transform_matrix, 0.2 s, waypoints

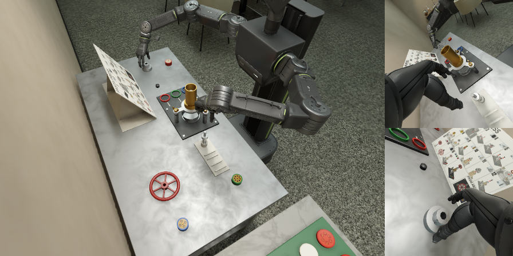R 511 -524 54, 0 0 -100, 77 64 0, 81, tips 12 -9 104, 20 86 105, 5 87 105, -9 34 55, -18 33 50. L 488 176 249, 0 0 -100, 2 100 0, 66, tips 12 0 105, 20 -79 106, 5 -79 106, -8 -34 56, -18 -33 50. Base. Camera 816 653 916, -29 -53 -80, -88 48 0
right matrix: -0.640 0.768 -0.001 0.511 0.768 0.640 0.005 -0.524 0.005 0.002 -1.000 0.054; gripper: 0.081; thumb: 0.012 -0.009 0.104; index: 0.020 0.086 0.105; middle: 0.005 0.087 0.105; ring: -0.009 0.034 0.055; little: -0.018 0.033 0.050
left matrix: -1.000 0.018 0.002 0.488 0.018 1.000 -0.003 0.176 -0.002 -0.003 -1.000 0.249; gripper: 0.066; thumb: 0.012 0.000 0.105; index: 0.020 -0.079 0.106; middle: 0.005 -0.079 0.106; ring: -0.008 -0.034 0.056; little: -0.018 -0.033 0.050
base: 0.000 0.000 0.000

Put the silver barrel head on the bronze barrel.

right matrix: -0.639 0.769 0.000 0.513 0.769 0.639 0.003 -0.524 0.003 0.002 -1.000 0.029; thumb: 0.012 -0.008 0.104; index: 0.020 0.088 0.105; ring: -0.009 0.034 0.054
left matrix: -1.000 0.018 0.002 0.488 0.018 1.000 -0.004 0.176 -0.002 -0.003 -1.000 0.249
